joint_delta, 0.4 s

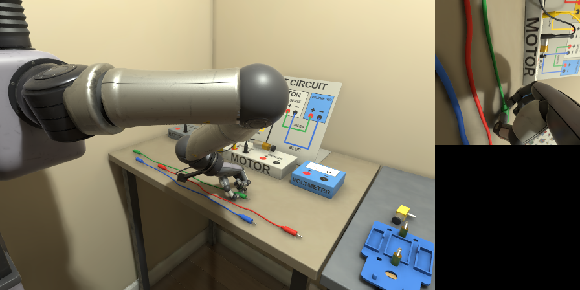R joints 105 59 37 132 21 84 -102, 409 -261 2, 2 -61 -79, 100 5 -1, 2, tips 15 28 90, 15 48 91, 6 36 60, -8 34 53. Torso joints 733. Base. Camera -87 -581 404, 71 58 -39, 64 -77 1

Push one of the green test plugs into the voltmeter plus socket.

R554541503530533497466498t500505498i501494497m500500497r500500496 B500500500
